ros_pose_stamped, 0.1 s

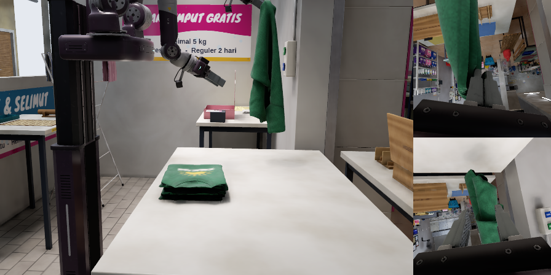R 414 41 339, 80 32 -51, -38 93 0, 45. L 597 144 626, 82 -7 -56, 25 94 25, 7. Base. Camera 472 -1478 400, -7 98 -18, 100 7 1
right_pose: {position: {x: 0.4135, y: 0.0405, z: 0.3390}, orientation: {x: -0.167, y: 0.853, z: 0.094, w: 0.486}}
right_gripper: {position: 0.0455}
left_pose: {position: {x: 0.5973, y: 0.1436, z: 0.6261}, orientation: {x: 0.172, y: 0.867, z: 0.051, w: 0.465}}
left_gripper: {position: 0.0065}
base: {forward: 0.0000, left: 0.0000, turn_left: 0.000}

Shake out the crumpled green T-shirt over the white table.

right_pose: {position: {x: 0.4133, y: 0.0405, z: 0.3391}, orientation: {x: -0.167, y: 0.853, z: 0.094, w: 0.486}}
left_pose: {position: {x: 0.5970, y: 0.1437, z: 0.6262}, orientation: {x: 0.171, y: 0.867, z: 0.051, w: 0.465}}
left_gripper: {position: 0.0037}
base: {forward: -0.0001, left: 0.0000, turn_left: 0.000}
